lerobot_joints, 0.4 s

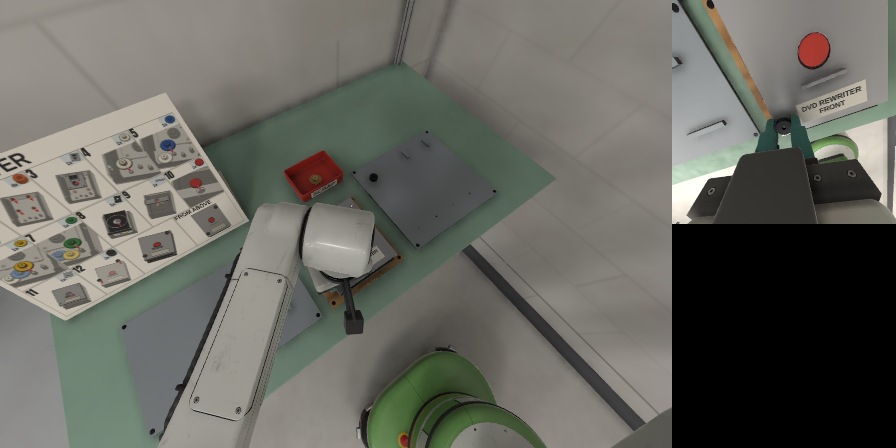R joints -89 73 111 130 -63 -85 -34, 580 93 57, 1 -1 -100, -21 -98 0, 21. Torso joints 510. Base. Head -34 64. Camera 493 160 542, 36 -25 -90, -57 -82 0
{"j1.pos": -89.0, "j2.pos": 72.9, "j3.pos": 111.0, "j4.pos": 130.5, "j5.pos": -63.3, "j6.pos": -85.4, "j7.pos": -33.7, "grip.pos": 22, "t1.pos": 510.2, "forward.pos": 0.0, "left.pos": 0.0, "turn_left.pos": 0.0, "pan.pos": -34.5, "tilt.pos": 64.1}

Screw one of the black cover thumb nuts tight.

{"j1.pos": -87.9, "j2.pos": 75.4, "j3.pos": 112.1, "j4.pos": 130.3, "j5.pos": -64.5, "j6.pos": -82.7, "j7.pos": -22.1, "grip.pos": 18, "t1.pos": 510.2, "forward.pos": 0.0, "left.pos": 0.0, "turn_left.pos": 0.0, "pan.pos": -34.5, "tilt.pos": 64.1}
